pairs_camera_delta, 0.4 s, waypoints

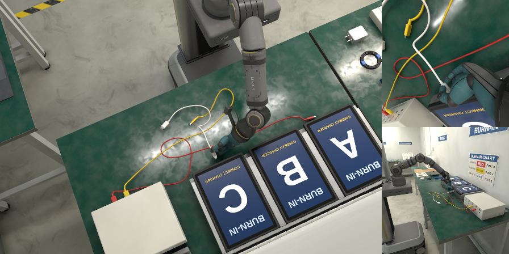R 67 89 1299, -83 55 5, 23 26 94, 0, tips 15 30 91, 16 44 92, 6 38 52. Base. Camera 2081, -7 -33 -94

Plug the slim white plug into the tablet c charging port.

position x=+0 y=+11 z=-4 rotation rx=+1.3 ry=-0.6 rz=+2.0 thumb thumb_x=+1 thumb_y=+11 thumb_z=-6 index index_x=+3 index_y=-12 index_z=-9 middle middle_x=+0 middle_y=+0 middle_z=+1 | base forward=+0 left=+0 turn_left=+0.0
